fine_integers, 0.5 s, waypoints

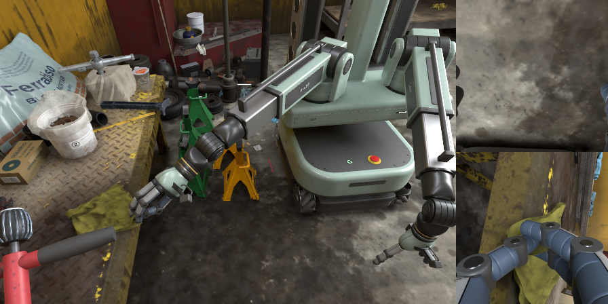R 511 -761 463, 48 -77 -41, 21 -35 91, 0, tips 0 -1 145, 12 -2 145, -12 5 147. L 566 -18 196, 0 0 -100, 0 -100 0, 126, tips 0 75 145, 12 -74 147, -12 -74 147. Camera 916 -546 1024, -73 3 -68, 8 100 -4
51136,-76065,46288,19333,5516,3605,0,0,-136,14495,1152,-218,14469,-1152,475,14730,56629,-1815,19579,-31404,1,-1,12610,0,7515,14544,1152,-7409,14652,-1151,-7409,14652

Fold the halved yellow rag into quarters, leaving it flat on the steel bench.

50753,-76004,45155,19328,5518,3605,0,0,1900,13216,1152,-1378,13783,-1152,-1319,13792,56629,-1819,19576,-31411,1,-1,12610,0,7516,14544,1151,-7410,14652,-1152,-7409,14652
